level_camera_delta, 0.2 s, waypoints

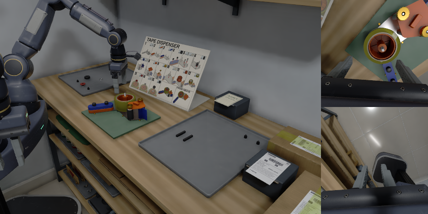R -329 376 446, 0 100 0, -94 0 -34, 30. L -185 488 1113, -1 100 0, -17 0 -98, 101. Base. Camera 607, 0 47 88, 100 0 0

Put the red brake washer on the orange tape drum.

R500500500 L463503535500494499493 B500500500
